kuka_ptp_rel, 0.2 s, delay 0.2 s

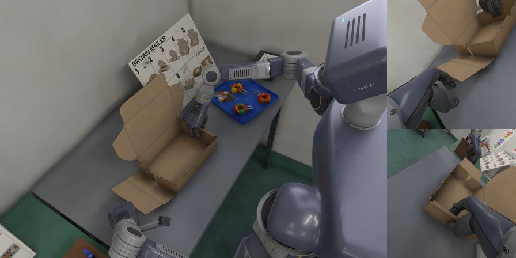R joints 53 69 -88 85 96 -68 -56, 481 -164 43, 1 -5 -100, 13 99 -5, 3, tips 16 38 124, 24 57 124, 9 57 123, -10 44 55, -23 41 51. L joints 53 25 -37 98 50 -84 -42, 500 247 50, 13 -10 -99, -78 61 -17, 25, tips 15 -26 124, 23 -66 125, 6 -67 125, -10 -40 66, -22 -39 59. Torso joints 559. Base. Camera 105 477 922, 35 -56 -75, -88 -47 -6

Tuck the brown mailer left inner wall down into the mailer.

R: PTP_REL {A1 -0.01, A2 -0.09, A3 -0.08, A4 -0.03, A5 -0.08, A6 0.08, A7 -0.04}
R: GRIP(0.0)
L: PTP_REL {A1 -1.77, A2 3.31, A3 -0.30, A4 -0.31, A5 4.60, A6 -1.27, A7 -0.18}
L: GRIP(25.8)
SET_torso({t1 0.9})
